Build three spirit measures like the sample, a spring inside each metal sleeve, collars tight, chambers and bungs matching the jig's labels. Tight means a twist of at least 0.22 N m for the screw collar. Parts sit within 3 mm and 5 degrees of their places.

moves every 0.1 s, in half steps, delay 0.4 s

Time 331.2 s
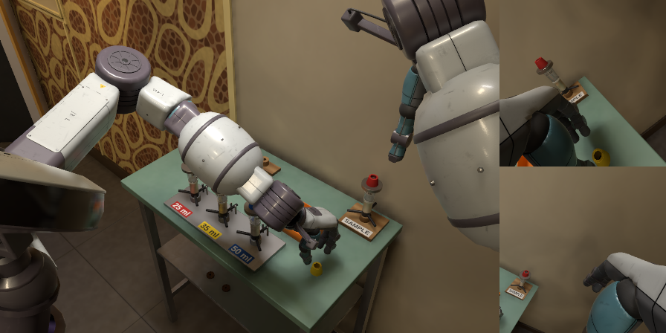C539 R566600391500600501575500566119t521487652i530630654m506630655e580621293 L537721428500600499425499434039t521472654i534412655m509412655e427618469

L498524501500500500500
L498516501
L500508500
hold
hold
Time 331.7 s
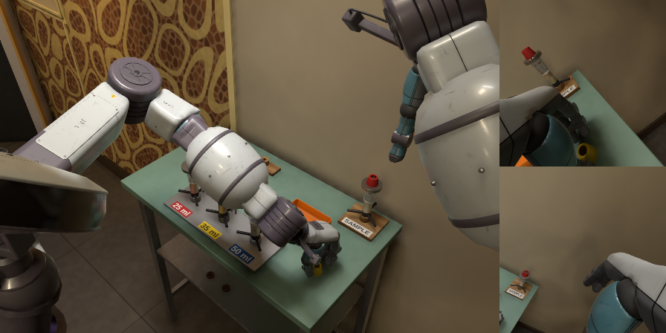C539 R566600391500600501575500566119t521487652i530630654m506630655e580621293 L538731427500600499425499434039t521472654i534412655m509412655e431624468

Lt500494500i500504500m500502500
Lt500491500i500507500m500505500
hold
Lt500493500i500507500m500505500
Lt500494500i500507500m500505500
Lt500494500i500507500m500505500
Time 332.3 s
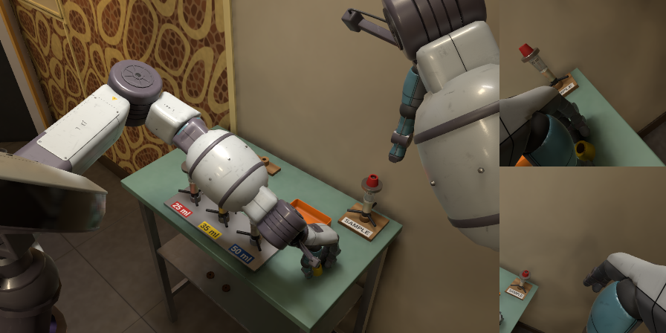C539 R566600391500600501575500566119t521487652i530630654m506630655e580621293 L538732427499600499425499434038t521471654i534413655m509413655e432626468

Lt500499499i499502499m500505500
Lt501495498i499504498m500501499
Lt501491497i499505498m500502498
Lm500501499
Lt501493498i499504499
